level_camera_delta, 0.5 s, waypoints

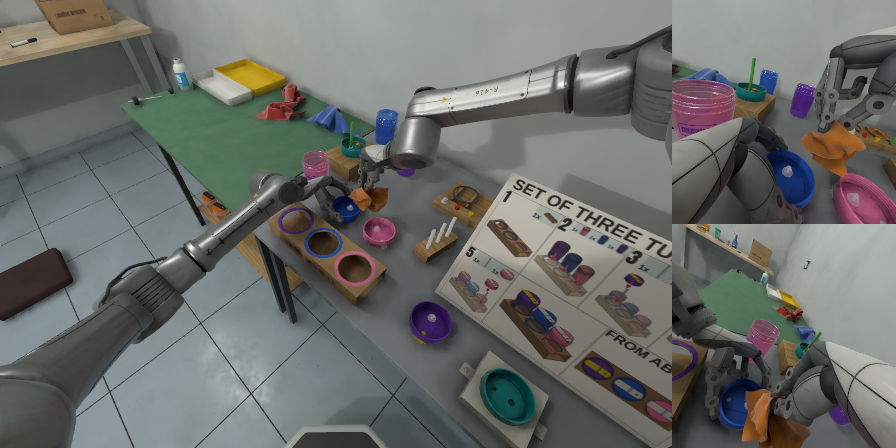R 77 497 575, -12 99 6, -32 -10 94, 0, tips 17 39 135, 25 50 134, 6 48 134, -11 46 60. L 27 579 574, 72 65 -23, -31 0 -95, 77, tips 11 -5 134, 26 -98 135, 7 -98 135, -11 -46 60. Base. Camera 606, 0 75 66, 100 0 0

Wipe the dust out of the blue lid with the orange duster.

R544480501500502509500t503523491i497492496m499494497r500499501 L500500500500499500486t502473498i499513500m499513498r500501501 B500500500
